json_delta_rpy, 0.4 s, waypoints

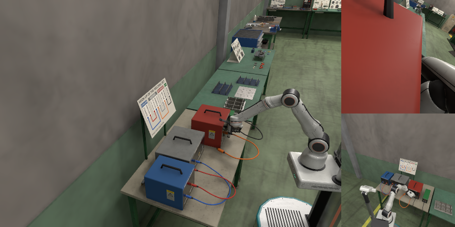R 597 -336 60, 16 -8 -98, -31 -95 3, 6, tips 23 47 153, 26 84 156, 9 64 89, -14 61 79, -31 59 72. Base. Camera 793 1402 1318, 15 -84 -52, -99 -16 -3

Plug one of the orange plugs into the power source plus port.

{"arm": {"position": {"x": -4.0, "y": 1.6, "z": 0.0}, "rotation": {"roll": -0.2, "pitch": -0.5, "yaw": -0.2}, "grip": 0.00, "thumb": {"thumb_x": 3.9, "thumb_y": 19.4, "thumb_z": -8.3}, "index": {"index_x": 3.3, "index_y": -18.8, "index_z": -10.2}, "middle": {"middle_x": 0.0, "middle_y": 0.0, "middle_z": -0.1}, "ring": {"ring_x": -0.4, "ring_y": 0.0, "ring_z": -0.1}, "little": {"little_x": 0.6, "little_y": 0.0, "little_z": 0.1}}, "base": {"forward": -0.1, "left": -0.3, "turn_left": 0.0}}
